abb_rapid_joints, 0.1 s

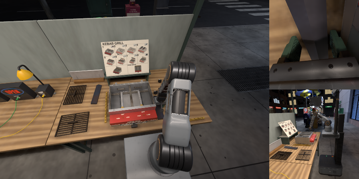R joints 17 48 113 -1 19 -14, 441 -119 29, -1 -1 -100, 3 100 -1, 65. Torso joints 579. Base. Head -8 50. Camera 16 155 802, 64 -9 -77, -14 -99 0
MoveAbsJ [17.1,48.4,112.9,-1.3,18.9,-14.3], vmax, fine, tool0;
g_MoveTo 65.3;
Set_torso [578.9];
Set_base [0.0,0.0,0.0];
Set_head [-8.2,50.0];

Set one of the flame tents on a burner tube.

MoveAbsJ [17.1,49.2,112.5,-1.3,18.4,-14.3], vmax, fine, tool0;
Set_base [-0.1,0.0,0.0];
